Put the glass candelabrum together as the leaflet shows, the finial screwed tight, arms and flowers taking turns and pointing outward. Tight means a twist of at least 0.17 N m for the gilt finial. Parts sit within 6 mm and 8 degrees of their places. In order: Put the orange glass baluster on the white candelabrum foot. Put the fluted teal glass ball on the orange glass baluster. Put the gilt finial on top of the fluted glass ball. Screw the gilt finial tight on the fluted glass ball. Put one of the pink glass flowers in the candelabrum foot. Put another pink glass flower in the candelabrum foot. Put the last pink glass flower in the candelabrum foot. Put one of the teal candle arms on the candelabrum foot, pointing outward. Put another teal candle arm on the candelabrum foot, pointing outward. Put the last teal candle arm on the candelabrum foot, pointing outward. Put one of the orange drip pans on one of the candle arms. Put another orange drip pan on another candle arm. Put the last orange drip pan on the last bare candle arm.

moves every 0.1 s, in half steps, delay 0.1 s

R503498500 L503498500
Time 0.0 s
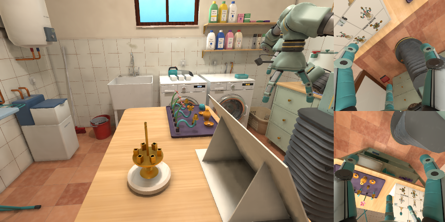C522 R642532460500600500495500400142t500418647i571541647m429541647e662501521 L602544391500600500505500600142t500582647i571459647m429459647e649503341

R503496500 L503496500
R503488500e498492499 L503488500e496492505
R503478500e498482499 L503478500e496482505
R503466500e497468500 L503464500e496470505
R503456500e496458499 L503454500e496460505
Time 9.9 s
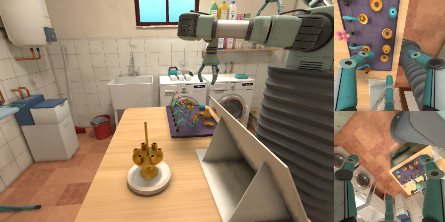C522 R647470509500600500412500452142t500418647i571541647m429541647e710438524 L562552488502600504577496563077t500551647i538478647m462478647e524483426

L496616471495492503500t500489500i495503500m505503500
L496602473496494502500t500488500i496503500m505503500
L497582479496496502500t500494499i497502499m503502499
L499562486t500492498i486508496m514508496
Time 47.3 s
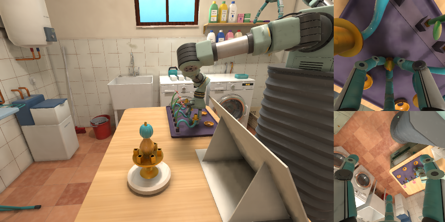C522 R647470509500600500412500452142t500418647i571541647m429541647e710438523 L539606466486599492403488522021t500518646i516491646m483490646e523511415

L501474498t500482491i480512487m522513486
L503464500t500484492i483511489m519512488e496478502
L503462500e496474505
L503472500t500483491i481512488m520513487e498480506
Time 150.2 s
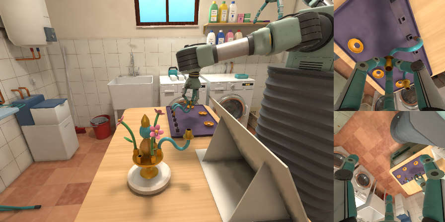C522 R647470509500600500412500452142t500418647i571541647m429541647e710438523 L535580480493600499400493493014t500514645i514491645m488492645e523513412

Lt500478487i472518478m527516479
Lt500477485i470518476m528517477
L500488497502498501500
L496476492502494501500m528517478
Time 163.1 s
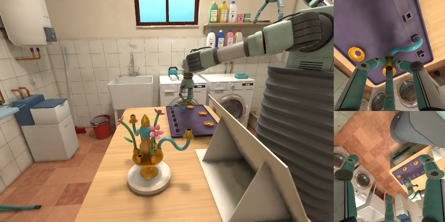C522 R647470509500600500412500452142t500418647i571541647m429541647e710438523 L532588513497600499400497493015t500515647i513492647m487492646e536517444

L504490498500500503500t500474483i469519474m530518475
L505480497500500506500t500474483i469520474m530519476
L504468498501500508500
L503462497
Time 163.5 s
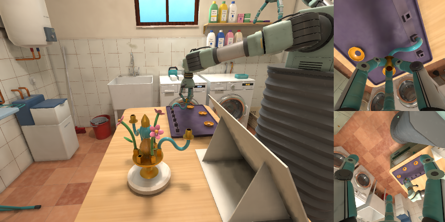C522 R647470509500600500412500452142t500418647i571541647m429541647e710438523 L532587513496600499400496493013t500514646i512492646m488492646e536517443

L503460497
L503464497
L501474498
L501484498
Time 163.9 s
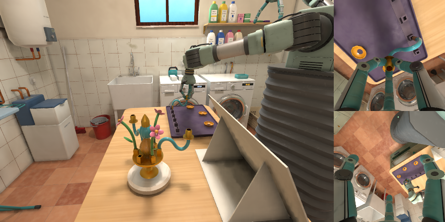C522 R647470509500600500412500452142t500418647i571541647m429541647e710438523 L533581513493600499400493493013t500514646i512492646m488492646e535514443

hold
hold
hold
L498484490499502502500
L488472480499506502500i470521474m529519476
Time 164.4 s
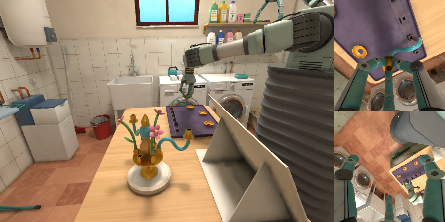C522 R647470509500600500412500452142t500418647i571541647m429541647e710438523 L533580513493600499400493493013t500514646i512492646m488492646e534513443

L472460458497514503500
L458456435496520502500
L443456412493526502500
L435458398493530502500
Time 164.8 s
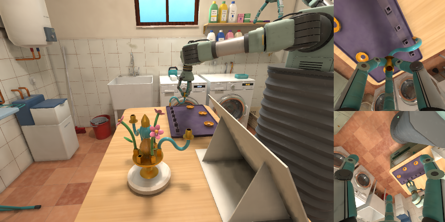C522 R647470510500600500412500452142t500418647i571541647m429541647e710438523 L527574506492600498400492501013t500514646i512492646m488492646e531509438

L430460391492534504500
L428464390490534502500
L428464390490534502500
L428466390490534502500i471521475m528520477
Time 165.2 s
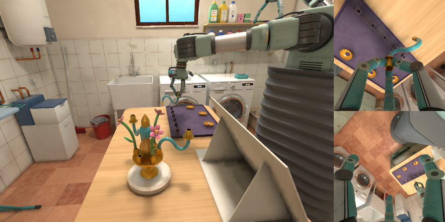C522 R647470509500600500412500452142t500418647i571541647m429541647e710438523 L515568488490599495403491520013t500514646i512492646m488492646e524503422

L428466390490534502500
L428468390490534502500
L430468388489534501500
L430468388489534501500
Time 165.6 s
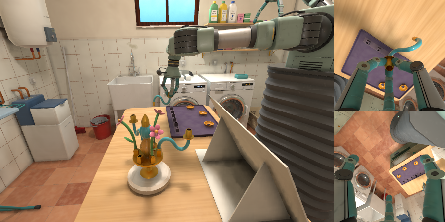C522 R647470509500600500412500452142t500418647i571541647m429541647e710438523 L502563470488599492409492540013t500514646i512492646m488492646e520497406

L430468388489536501500
L430468388489536501500
L431470387489534501500
L431472387490534499500
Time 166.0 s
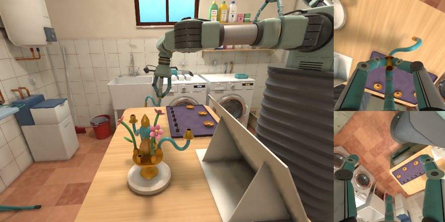C522 R647470509500600500412500452142t500418647i571541647m429541647e710438523 L490558451486598489419495558013t500515646i512492646m488492646e520493392

L432472385490534499500
L432472385488536498500
L435472385487536500500
L436474383487536500500t500473482i471522475m527520477
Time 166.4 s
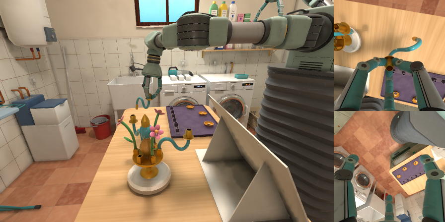C522 R647470509500600500412500452142t500418647i571541647m429541647e710438524 L478554432484598486432499573013t500515646i512492646m488492646e521492379

L438474382488534498500
L441476381488534498500
L442476380488536495500
L445478380488536495500
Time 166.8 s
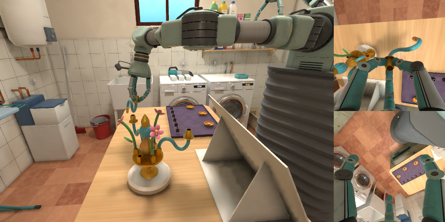C522 R647470509500600500412500452142t500418647i571541647m429541647e710438524 L466551412482597483448505585013t500515646i512493646m488493645e524491370

L447480377488536495500
L451484375488536495500
L457486372488536495500
L462488371487536494500
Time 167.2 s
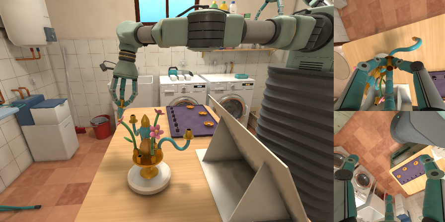C522 R647470509500600500412500452142t500418647i571541647m429541647e710438524 L457548391482596481468513594013t500515646i512493646m488493645e526492363

L471494368487538494500
L479498367487538494500
L488504366490538494500i472522476m526520478
L496506366490538494500
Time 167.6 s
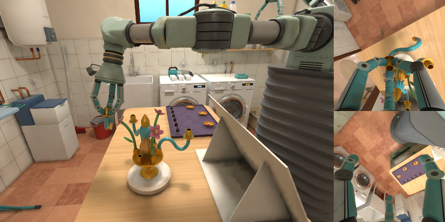C522 R647470509500600500412500452142t500418647i571541647m429541647e710438524 L451548369481596478489520597013t500515646i512493646m488493645e528492357

L507510367492540491500
L519510369495544488500e524512460
L534510385504546483500e525512464
L546508403511548478500e522510468
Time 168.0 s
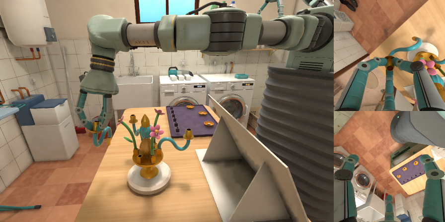C522 R647470509500600500412500452142t500418647i571541647m429541647e710438524 L452550347482596479514524596013t500515646i512493646m488493645e532493350

L554504433518546476500
L555502457522542474500
L549502476522534477500
L540502490518526481500
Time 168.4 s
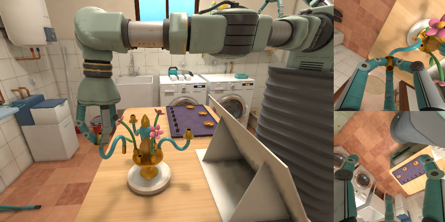C522 R647470509500600500412500452142t500418647i571541647m429541647e710438524 L460552336492599492540511591013t500515646i512493646m488493645e536494345

L531504497514518486500
L523506501511512491500i473522476m526519479
L516508500
L511506499503504497500
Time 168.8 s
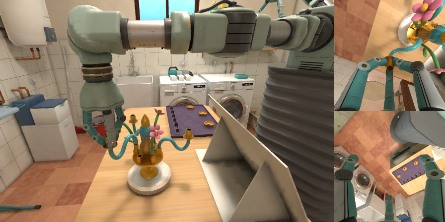C522 R647470509500600500412500452142t500418647i571541647m429541647e710438524 L465553335499600501550500586013t500515646i512493646m488493645e535494345

hold
L506498500
hold
hold
hold
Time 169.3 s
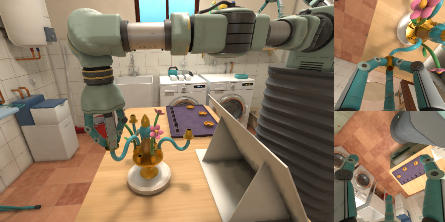C522 R647470509500600500412500452142t500418647i571541647m429541647e710438524 L465554335500600501551499586013t500515646i512493646m488493645e535494346

hold
L506496500i474522477m525520480
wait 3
Lt500471481i474522477
hold
hold
L507504498503500500500
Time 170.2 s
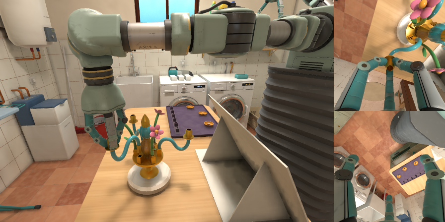C522 R647470509500600500412500452142t500418647i571541647m429541647e710438524 L465555335500600501551499586013t500515646i512493646m488493645e535494346

L507512495506500500500
L505516497
L504514498
L504512498502500501500
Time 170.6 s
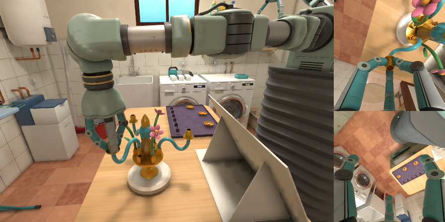C522 R647470509500600500412500452142t500418647i571541647m429541647e710438524 L466557335500600504551497586013t500515646i512493646m488493645e535495346

L506510500
L506508500m524519481
L506508500
hold
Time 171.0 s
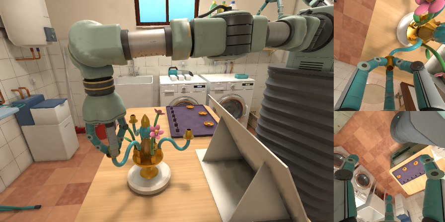C522 R647470509500600500412500452142t500418647i571541647m429541647e710438524 L466559335500600504551497586013t500515646i512493646m488493645e535496346

hold
hold
hold
L504504501
L504512501
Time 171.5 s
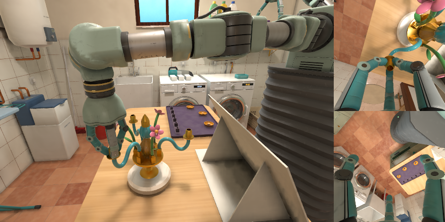C522 R647470509500600500412500452142t500418647i571541647m429541647e710438524 L466560335500600504551497586013t500515646i512493646m488493645e535496346

L504516501t500471480i475523477m523519481
L507514501
L506508500
hold
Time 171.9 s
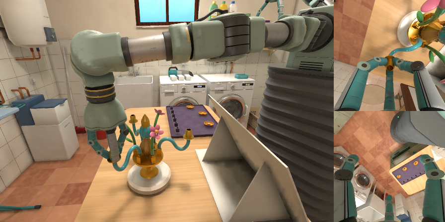C522 R647470509500600500412500452142t500418647i571541647m429541647e710438524 L466564335500600504551497586013t500516646i512494646m488493645e535497347

hold
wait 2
Lt500484492i486512491m512511492
Lt500501500i499500500m501500500
Lt500501500i501499500m499499500
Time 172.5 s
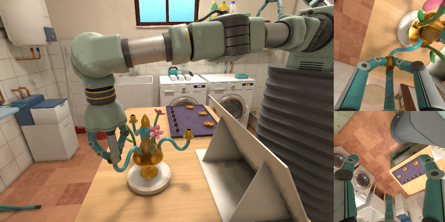C522 R647470509500600500412500452142t500418647i571541647m429541647e710438524 L466564335500600504551497586014t500516646i513494646m487493646e534497347

L507496501t500502500i502499500m498499500
Lt500503499i503499499m497499499
Lt500507500i508496500m493496500
Li509495500m492496501
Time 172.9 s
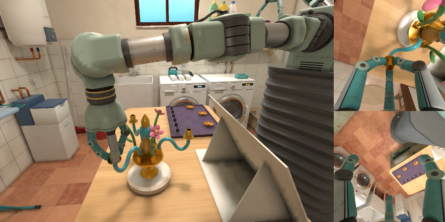C522 R647470509500600500412500452142t500418647i571541647m429541647e710438524 L466564335500600504551496586020t500519646i515492646m485492646e535497347

Li506496500
Lt500502500
Lm499499500
L504486498t500503500i502499500m498498500
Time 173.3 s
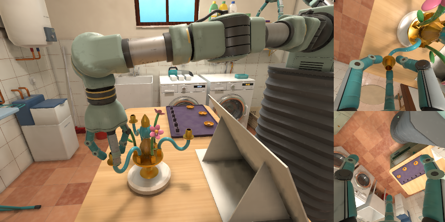C522 R647470509500600500412500452142t500418647i571541647m429541647e710438524 L466564335500600504551496586036t500526647i523487646m478488647e535497347

L504470498t500502500
L506450505t500502500i502499500m498498500
L508434515499498502500
L515424539499496502500t500501500e523486470
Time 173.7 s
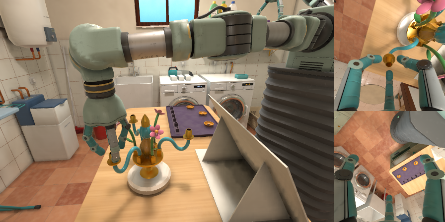C522 R647470509500600500412500452142t500418647i571541647m429541647e710438524 L466559335500600504551496586041t500528647i525486646m476486647e535496346

L521418565499494504500e528490461
L530420594498492506500t500503500i502499500m498499500e530498462
L540430610498492506500
L554444619497494503500t500504500i503498500m497498500
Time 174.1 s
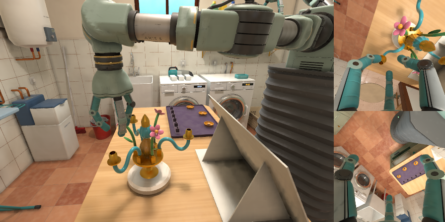C522 R647470509500600500412500452142t500418647i571541647m429541647e710438524 L469547347497600503548499588044t500530647i526485646m474485647e540494339

L567460622497496500500t500502500
L577476620t500503500i503498500m497498500e512506489
L584490618498500496500e503510497
L588502616t500503500i503498500m497499500e496512505
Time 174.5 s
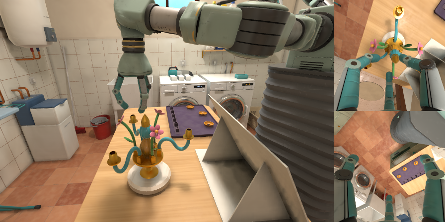C522 R647470509500600500412500452142t500418647i571541647m429541647e710438524 L479541367496600501546501589051t500534647i529483646m471483647e544494335

L589514615498502496500e491512511
L590522613t500503500i503498500m497499500e487514515
L589530612500502497500i502499500e483514520
L590536610498502499500t500503500i502499500m497498500e478512526
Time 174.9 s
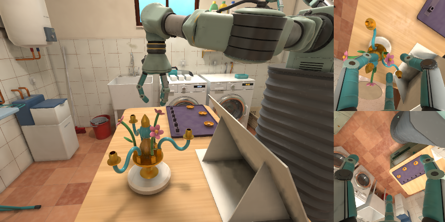C522 R647470509500600500412500452142t500418647i571541647m429541647e710438523 L494543386497600499547502588058t500537647i532481646m468482647e543496336

L588540609498504499500e470512538
L587544608t500503500i502499500m497498500
L585546606501504498500i502499500m498499500
L584550605t500503500i503498500m497499500
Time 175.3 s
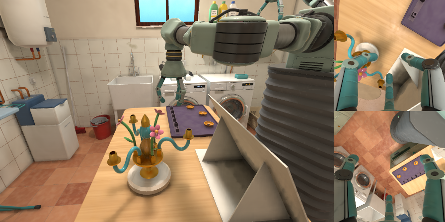C522 R647470509500600500412500452142t500418647i571541647m429541647e710438523 L508551405498600498548503587063t500540647i534480646m466480647e539498341

L585554604500504500500m498499500
L585556601502504501500t500503500i503498500m497498500
L586558599t500502500
L588560598503502500500t500502500i503499500m498498500
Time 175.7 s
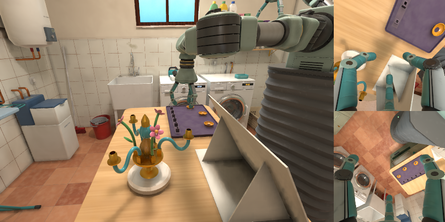C522 R647470509500600500412500452142t500418647i571541647m429541647e710438524 L522560422497600497550504586070t500543647i537479646m463479647e531495352

L589560596503502500500i502499500
L591562593503504503500t500501500e454488632
L593564592m499500500e462496641
L594566587503504503500e473506650
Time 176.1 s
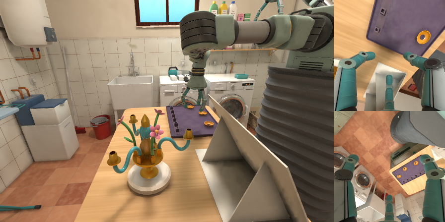C522 R647470509500600500412500452142t500418647i571541647m429541647e710438524 L536571439496600498552504585073t500544647i539478646m462477647e523492371

L595568586503502503500e483522653
L590566582503502503500e492530648
L584562577503502503500
L572556564
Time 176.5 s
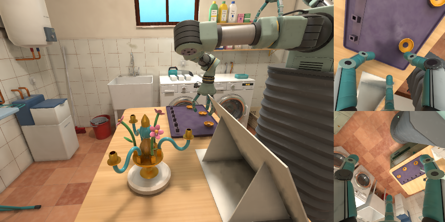C522 R647470509500600500412500452142t500418647i571541647m429541647e710438523 L551583453494600499553504585074t500545647i539478646m461478647e519495397

L558548549504502501500
L541540535
L526530522
L515522513
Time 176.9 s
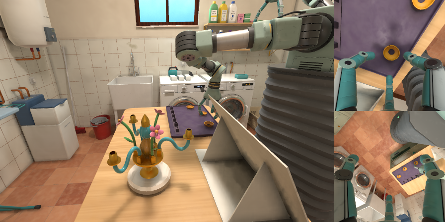C522 R647470509500600500412500452142t500418647i571541647m429541647e710438523 L560591462494600500554503584074t500545647i539478646m461478647e521501413

L509514505
L504510501
hold
hold
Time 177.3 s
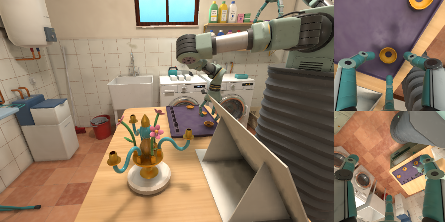C522 R647470509500600500412500452142t500418647i571541647m429541647e710438523 L561594463494600501554503584074t500545647i539478646m461478647e522504416

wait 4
L500498497
hold
L500498497
hold
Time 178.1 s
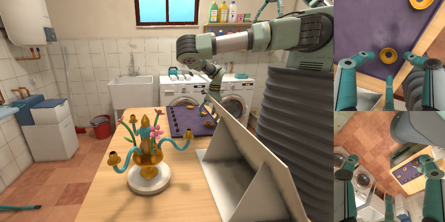C522 R647470509500600500412500452142t500418647i571541647m429541647e710438523 L561595463494600501554502584074t500545647i539478646m461478647e522504416

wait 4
L500510497499500502500
L500524494m501500500
L500542494
L498552496499500502500t500499500
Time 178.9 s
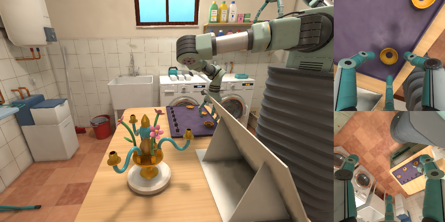C522 R647470509500600500412500452142t500418647i571541647m429541647e710438523 L561596463493600501554503584074t500545647i539478646m461478647e522505416

L498550499t500496499i495503499m505503499
L498540499t500497500i497501500m503502500
L501524498t500489500i491505500m509505500
L501510498t500489501i490506501m510506501
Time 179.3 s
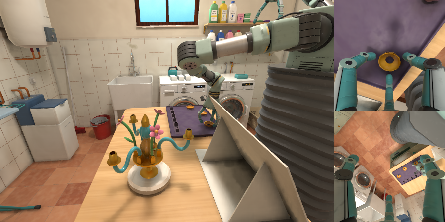C522 R647470509500600500412500452142t500418647i571541647m429541647e710438523 L560605462493600500554504584067t500542646i536479646m465479646e524510418

Lt500488500i490506500m510506500
Lt500498500i494503500m504503500
Lt500496498i496503498m505503498
Lt500492497i490506496m510506496
L501488498t500487496i486508495m515508494
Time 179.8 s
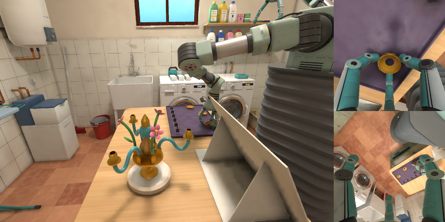C522 R647470509500600500412500452142t500418647i571541647m429541647e710438523 L560606462493600500554504584051t500533647i530483647m471483647e524511418

L501474498t500488496i486508495
L501464498
L503464497
L503474500
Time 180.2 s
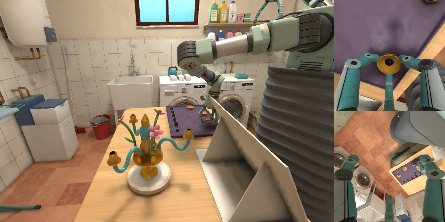C522 R647470509500600500412500452142t500418647i571541647m429541647e710438523 L560603462493600500554504584049t500532646i529483646m472483647e523509417

L504484498
hold
L501496498
hold
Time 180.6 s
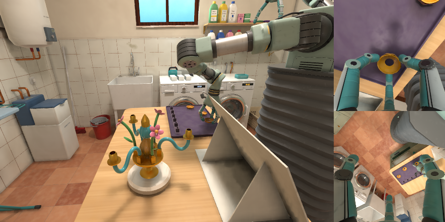C522 R647470509500600500412500452142t500418647i571541647m429541647e710438523 L560600462493600500554504584049t500532646i529483646m472483647e523508417

hold
L497484495
L492468488
L476448472500498500500
L459434455498496499500
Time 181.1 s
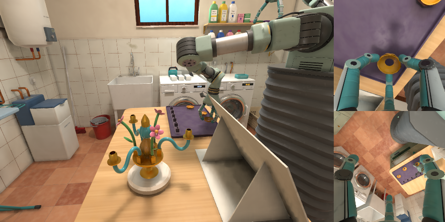C522 R647470509500600500412500452142t500418647i571541647m429541647e710438523 L559598461493600500554504584049t500532646i529483646m472483647e522506415

L442424438
L431420426498496499500e489442383
L427420419498496499500
L424422417498494499500i485507495m514509495
